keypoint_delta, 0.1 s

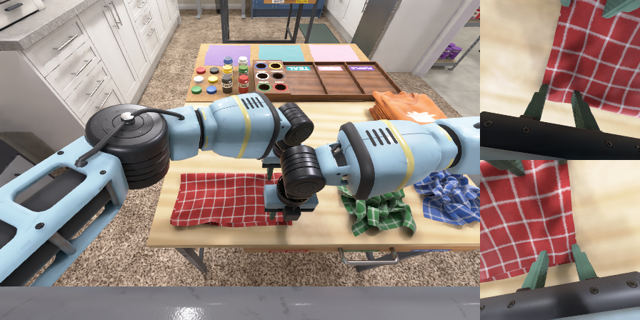R 111 497 196, 0 100 0, 100 0 1, 39. L 115 497 319, 0 100 0, -100 0 0, 40. Base. Head 0 53. Camera 1271, 0 80 61, 100 0 0

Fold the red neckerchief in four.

R500503500506500500497500500 L501504499503500501494500500 B500500500
